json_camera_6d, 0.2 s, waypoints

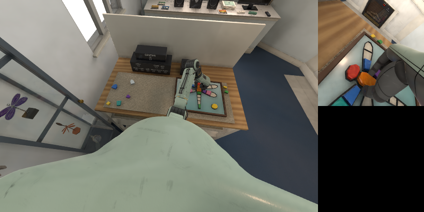R 335 -152 876, 0 47 88, 99 12 -6, 16, tips 19 32 148, 20 80 150, 8 54 76, -13 51 67. Camera 747, 0 -47 -88
{"arm": {"position": [0.335, -0.152, 0.876], "rotation": [0.131, -0.875, 0.466, 0.991, 0.115, -0.062], "gripper": 0.016, "thumb": [0.019, 0.032, 0.148], "index": [0.020, 0.080, 0.150], "middle": [0.008, 0.054, 0.076], "ring": [-0.013, 0.051, 0.067]}}

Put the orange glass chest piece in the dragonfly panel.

{"arm": {"position": [0.335, -0.153, 0.875], "rotation": [0.131, -0.875, 0.466, 0.991, 0.115, -0.062], "gripper": 0.017, "thumb": [0.019, 0.031, 0.148], "index": [0.020, 0.081, 0.150], "middle": [0.008, 0.054, 0.077], "ring": [-0.013, 0.051, 0.068]}}
